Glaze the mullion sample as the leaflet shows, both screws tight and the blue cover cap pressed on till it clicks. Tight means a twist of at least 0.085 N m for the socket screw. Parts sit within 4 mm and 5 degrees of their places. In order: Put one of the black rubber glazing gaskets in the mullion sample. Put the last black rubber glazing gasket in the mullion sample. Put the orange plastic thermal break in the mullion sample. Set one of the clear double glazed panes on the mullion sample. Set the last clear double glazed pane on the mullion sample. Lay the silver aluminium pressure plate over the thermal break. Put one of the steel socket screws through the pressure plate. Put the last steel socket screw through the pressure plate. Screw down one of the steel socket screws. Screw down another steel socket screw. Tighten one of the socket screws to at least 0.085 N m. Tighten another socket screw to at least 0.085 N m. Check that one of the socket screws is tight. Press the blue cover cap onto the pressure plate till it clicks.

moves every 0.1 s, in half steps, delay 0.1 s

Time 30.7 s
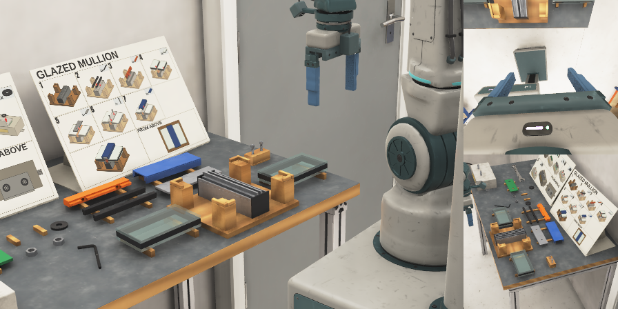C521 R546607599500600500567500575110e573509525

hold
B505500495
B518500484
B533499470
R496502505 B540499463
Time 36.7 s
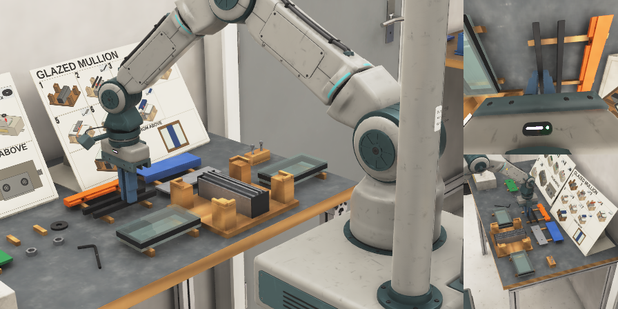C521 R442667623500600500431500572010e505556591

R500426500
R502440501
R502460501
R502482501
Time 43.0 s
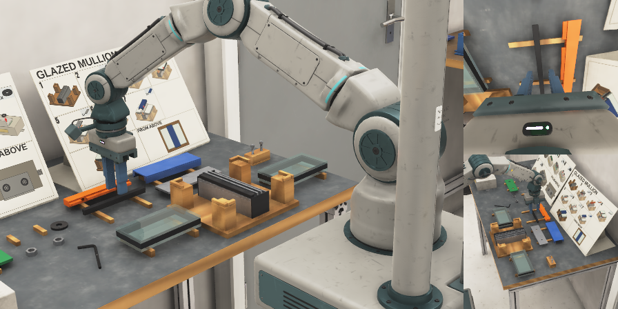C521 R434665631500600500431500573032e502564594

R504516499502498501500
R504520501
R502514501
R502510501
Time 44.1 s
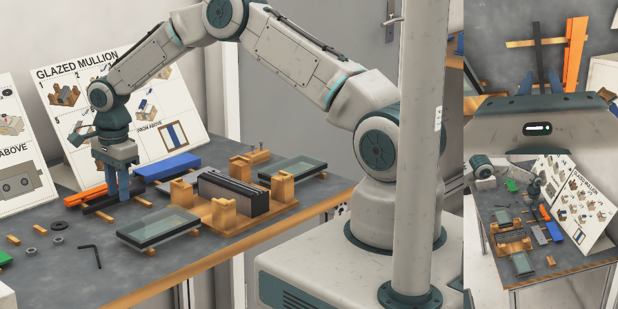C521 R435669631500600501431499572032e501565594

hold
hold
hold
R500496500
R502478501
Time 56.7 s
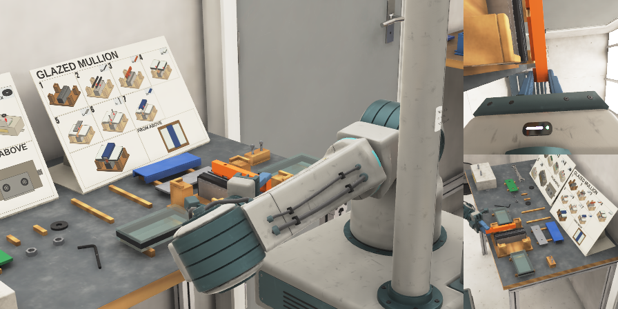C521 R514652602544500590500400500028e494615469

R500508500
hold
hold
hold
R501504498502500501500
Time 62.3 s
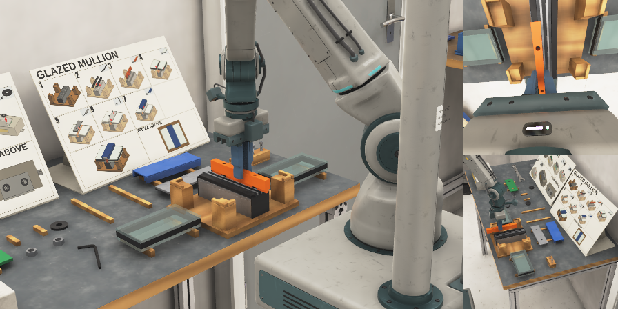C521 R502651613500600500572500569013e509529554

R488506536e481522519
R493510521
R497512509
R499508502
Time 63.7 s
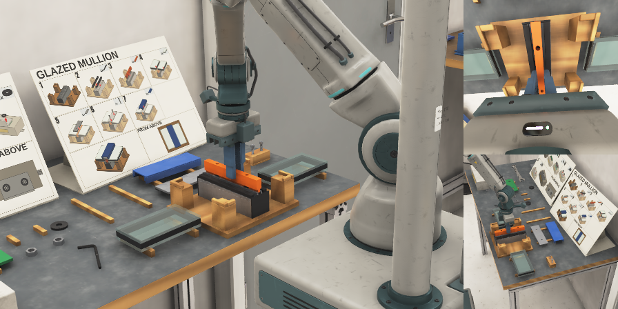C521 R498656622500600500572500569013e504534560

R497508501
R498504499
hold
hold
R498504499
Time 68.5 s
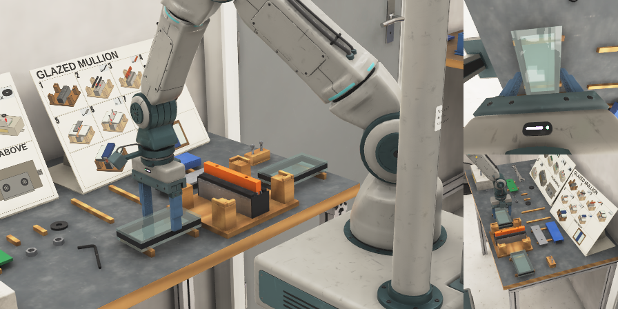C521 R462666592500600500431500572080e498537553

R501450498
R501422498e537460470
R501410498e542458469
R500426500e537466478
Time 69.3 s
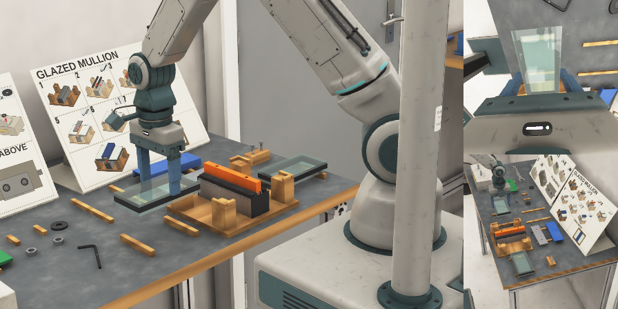C521 R462647592500600500431500572080e508528547

R508498507500514500500
R520498517499532502500
R533496528499554502500
R543494535500568500500
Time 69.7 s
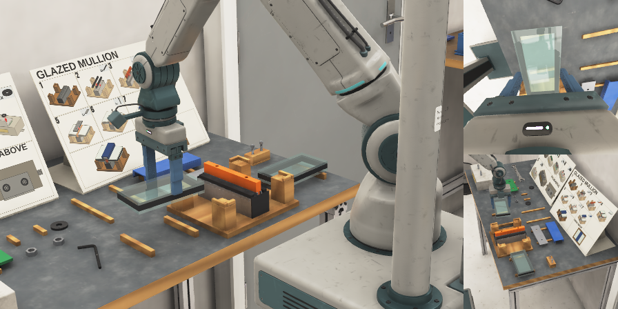C521 R465647594500600500443500582080e508528547

R547496537500576500500
R545498536500576500500e495504496
R545498536500576500500
R546498534500576500500
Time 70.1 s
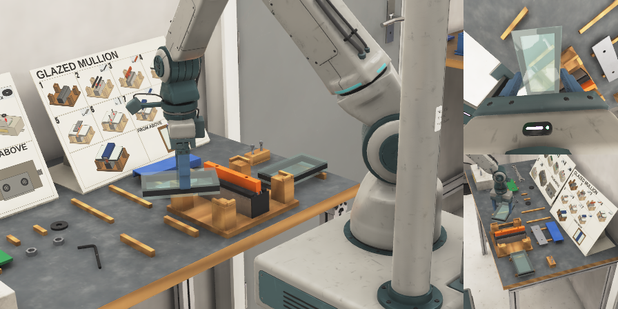C521 R474647602499600500493500600080e509528547

R546498534500576500500
R545496536500576500500
R542496533500572500500
R541496530500564500500e489508503
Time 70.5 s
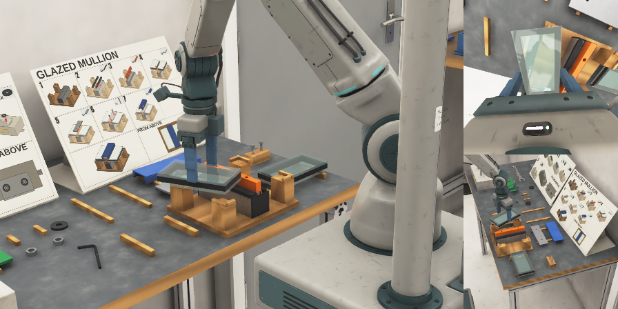C521 R483647609500600500546500589080e508529548

R532500523500548500500
R520504517500532500500
R510510508500518500500
R504514501
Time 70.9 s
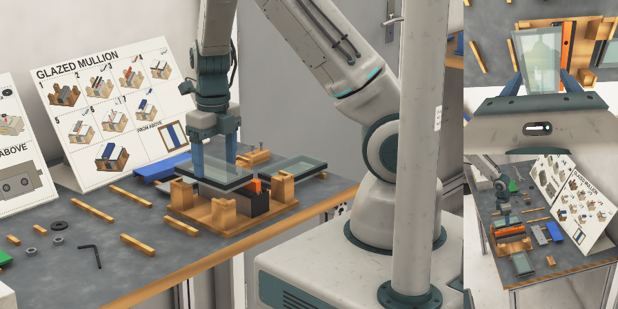C521 R489648613500600500571500570080e506530549

R501512498
R500506500500500500500
hold
hold
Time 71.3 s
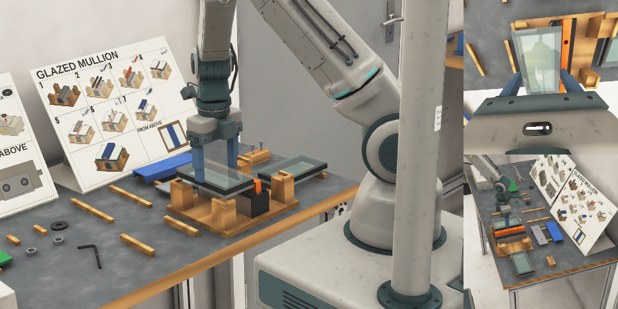C521 R489650613500600500572500569080e504532550

hold
R499500504
R496504507
R496508507500502500500
R497510501
R500510500
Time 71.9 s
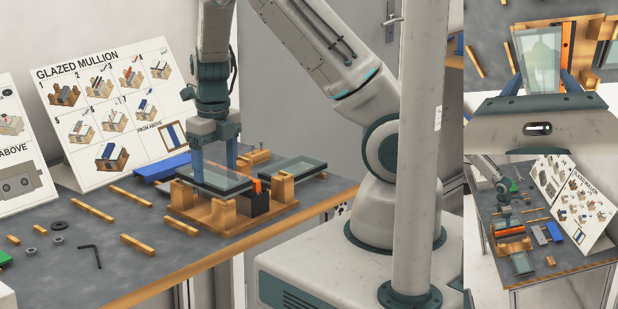C521 R488652614500600500573500569080e503533551

R503510499500500500514
R502510501499500497508
hold
hold
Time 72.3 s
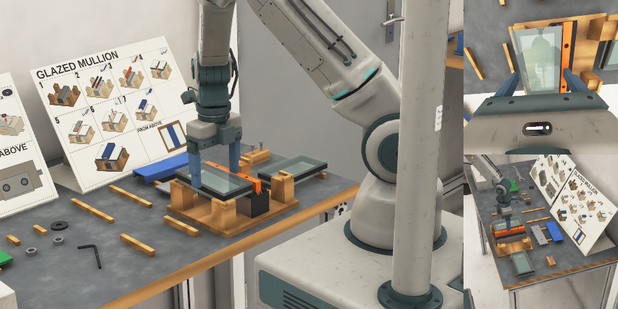C521 R489653614500600501573500568090e503533552

R499502497
hold
hold
R497500497497498501500
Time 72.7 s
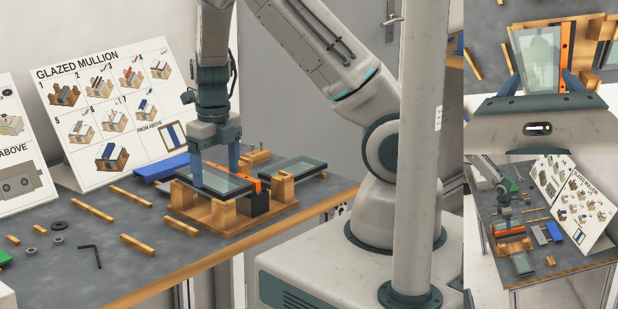C521 R489653614501600501573499568088e502534552

R497498495497498501460
R497498497497498501460
R497500497497500501460
R498502499497500501490
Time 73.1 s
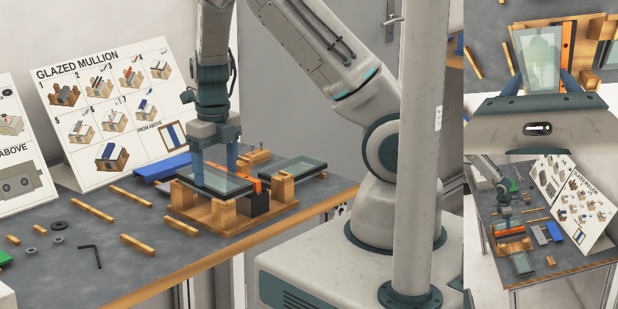C521 R489653614501600500572499569080e503533552

R498502499499500502490
R501500498499500502490
R501498496
R502498494
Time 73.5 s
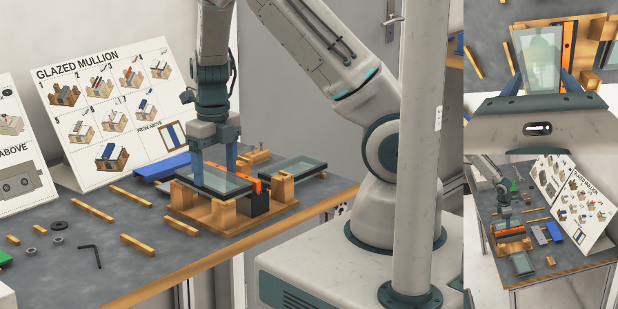C521 R488653614500600500572500569080e503533552

R502498494
hold
R501498498
hold
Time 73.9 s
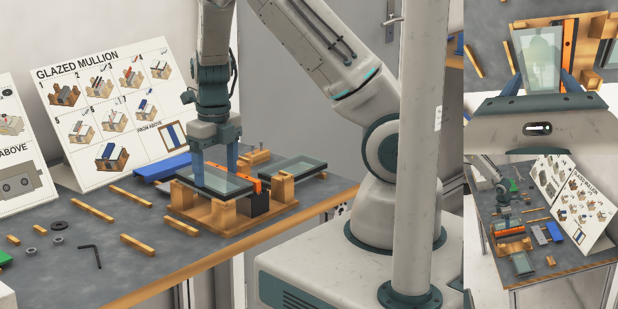C521 R489653613500600500572500569080e503533552

hold
R500498500498500499500
R502498501495500496500
R501498503495500496500
R502500501497500497514
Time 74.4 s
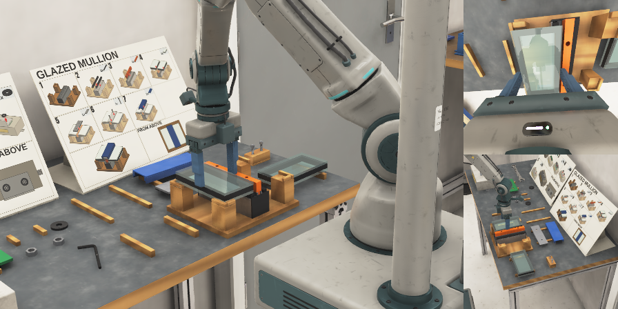C521 R489653613502600497572501569080e503533552

R500500500499500497508
R500498500
hold
hold
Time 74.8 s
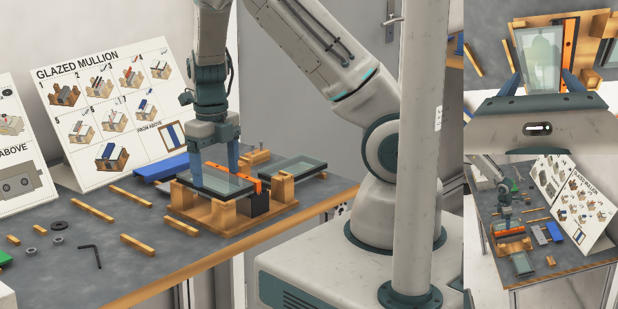C521 R489653613503600496572500569088e502534552

hold
hold
R501484503
R506470506500506500500
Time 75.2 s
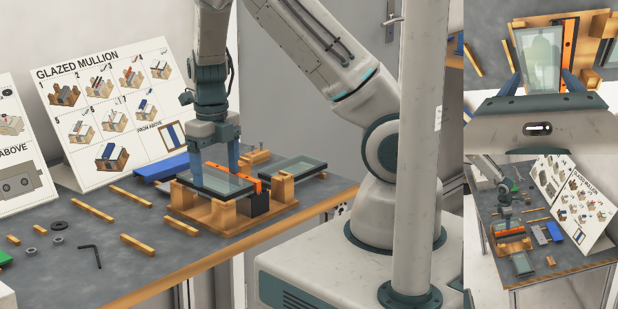C521 R489653613503600496572500569088e502534552

R521472520502522501500
R536488537502540501503e498504512
R553498557502560501500e491518528
R566500574502574501504e488526544
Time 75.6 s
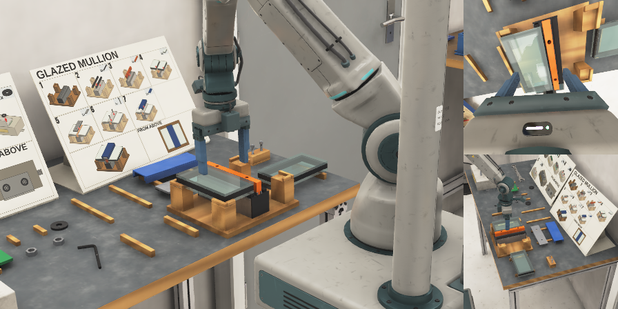C521 R494648618502600497584500554091e503533553

R575502579502582501500
R578504583503584499503
R577506584503584499500
R577504584503582499500
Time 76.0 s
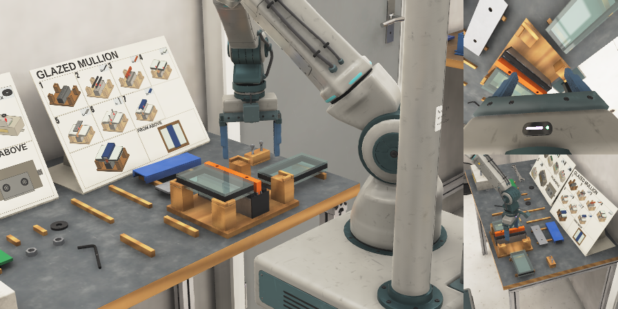C521 R509649635501600497600499498098e501539563

R582504584502582501500e498546571
R581508579502578501500
R568520569503568499500
R550530554503552499505
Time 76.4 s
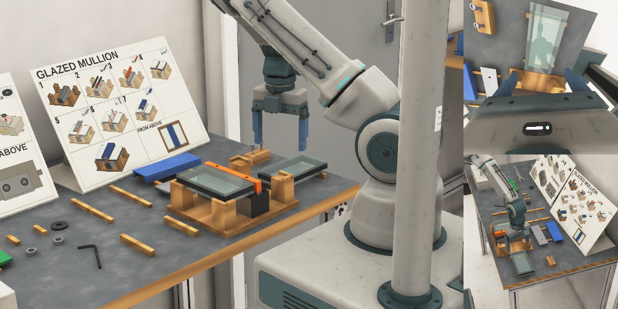C521 R525650651499600498583500444098e501548578

R529544533502532501500
R514550515502516501497
R505544504
R499530497e489520507
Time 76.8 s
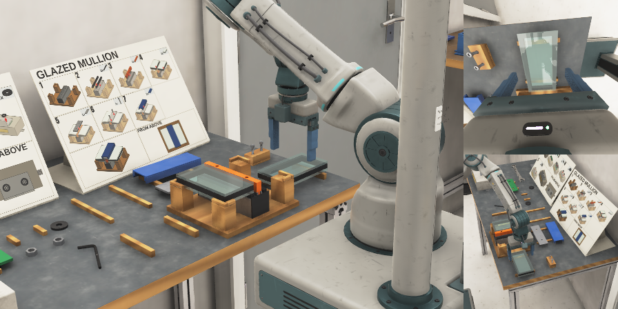C521 R531659658499600499569500428100e502556587

R499516497e491512501
R497508497
R498504499500502500500
hold
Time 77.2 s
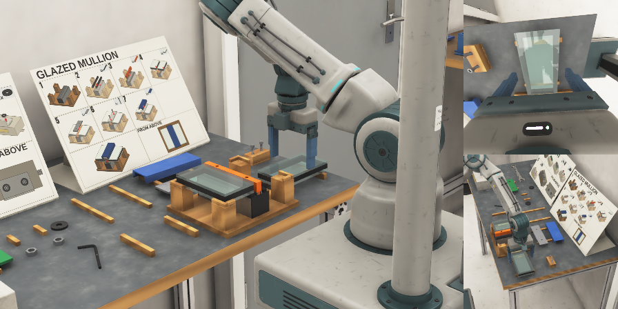C521 R531663657499600499570500428100e500559588

R500500500
hold
hold
hold
R498506499
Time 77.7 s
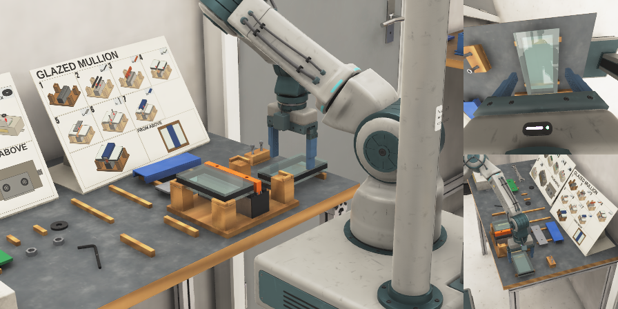C521 R531663657499600499569500428100e500559588

R497510497501500498500
R497512497
R498510499
R500508500
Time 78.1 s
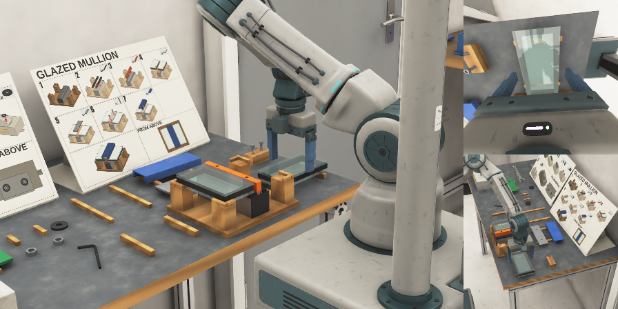C521 R530665657500600500569500428100e500559588

hold
R500502500
R500500500500500500460
R500500500500500500460
R500500500500500500460
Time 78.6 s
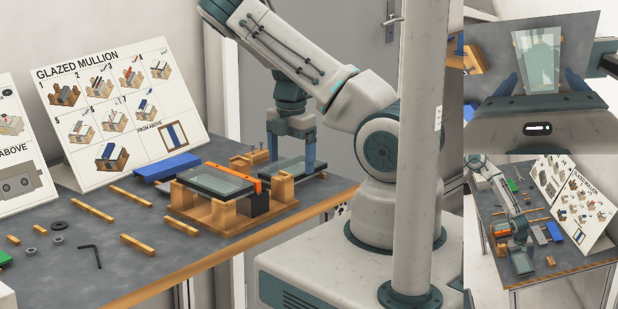C521 R530665657500600500569500428100e500560589

R500500500500500500490
R500496500500500500490
R500476500500500500490
R498448499
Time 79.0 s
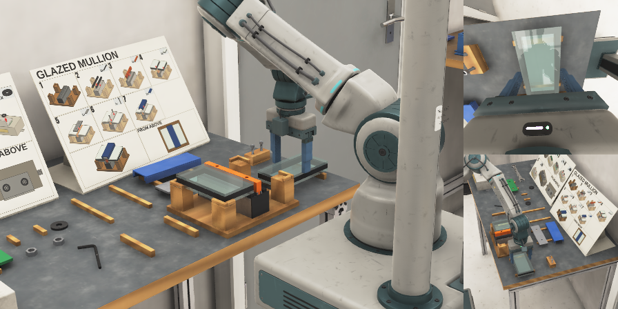C521 R530665657500600499569499428079e500560589

R499424497500500500460
R497418501500500500460e507462473
R499436502500500500460e505474478
R501462498500500500464
